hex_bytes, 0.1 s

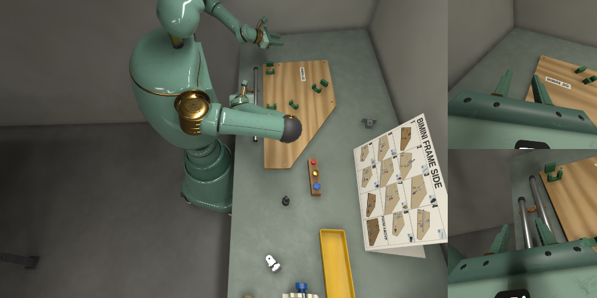R -36 958 884, 5 56 83, 100 0 -6, 53. L 170 895 1178, 86 45 23, 19 13 -97, 41. Base. Camera 1026, -12 85 51, 99 14 0

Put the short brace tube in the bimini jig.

78381186F80975480D957800800800800800800A1A800800800
